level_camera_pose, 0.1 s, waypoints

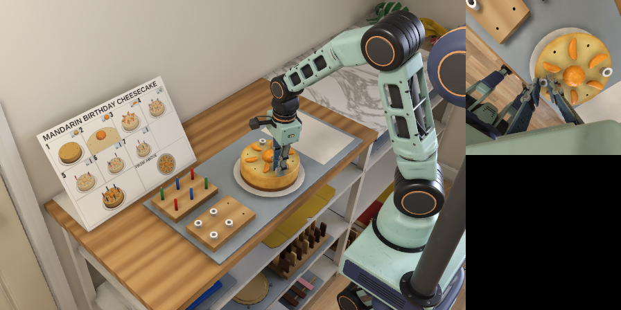R 146 917 1026, 0 100 0, -38 0 93, 18. Base. Camera 1016, 1 65 76, 100 -1 0
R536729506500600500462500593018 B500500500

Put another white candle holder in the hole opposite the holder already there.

R537731506500600500464500593009 B499500500
